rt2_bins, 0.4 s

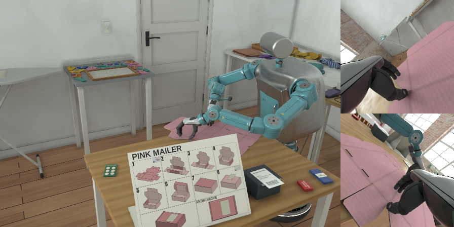R 524 -21 22, 16 19 -97, 62 75 25, 41, tips 16 19 124, 21 75 125, 4 75 125. L 720 90 23, 20 -14 -97, -78 57 -25, 41, tips 15 -19 124, 21 -75 125, 4 -75 126. Base. Camera 1214 1473 801, -26 -88 -41, -96 28 1

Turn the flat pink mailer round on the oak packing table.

0 134 142 128 128 128 133 145 128 128 128 128 128 128 128 128 128 108 171 128 128 128 144 139 128 128 128 128 128 128 128 128 128 128 128 128
